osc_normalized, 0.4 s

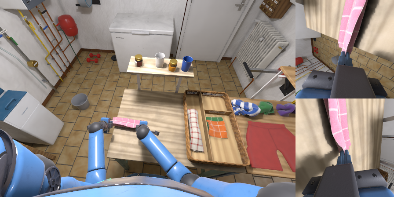R 474 79 62, 54 10 -83, 84 0 55, 2. L 474 317 61, 55 0 -83, -83 0 -55, 2. Base. Head 6 54. Camera 102 7 918, 58 6 -81, 10 -99 0

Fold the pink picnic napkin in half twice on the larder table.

[-0.120, 0.000, -0.122, 0.005, -0.117, -0.002, 0.94, -0.125, 0.000, -0.122, 0.005, -0.114, -0.001, 0.94, 0.000, 0.000, 0.000, 0.000, 0.000]
